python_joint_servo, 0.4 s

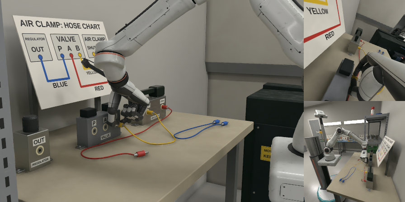R joints -6 33 93 -63 75 120, 682 -75 41, 24 -3 -97, -29 -96 -5, 2, tips 25 49 154, 26 81 156, 9 64 89, -14 62 79, -32 60 72. Torso joints 497. Base. Camera 189 891 338, 35 -92 -19, -93 -36 0
arm.servo_j([-0.113, 0.584, 1.628, -1.093, 1.310, 2.093])
arm.gripper.move(0.002)
arm.move_thumb(0.025, 0.049, 0.154)
arm.move_index(0.026, 0.081, 0.156)
arm.move_middle(0.009, 0.064, 0.089)
arm.move_ring(-0.014, 0.062, 0.079)
arm.move_little(-0.032, 0.060, 0.072)
torso.move(0.497)
base.move(0.000, 0.000, 0.000)

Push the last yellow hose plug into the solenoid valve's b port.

arm.servo_j([-0.107, 0.550, 1.680, -1.070, 1.290, 1.996])
arm.gripper.move(0.012)
arm.move_thumb(0.025, 0.042, 0.155)
arm.move_index(0.025, 0.090, 0.157)
arm.move_middle(0.009, 0.063, 0.097)
arm.move_ring(-0.014, 0.059, 0.086)
arm.move_little(-0.031, 0.058, 0.075)
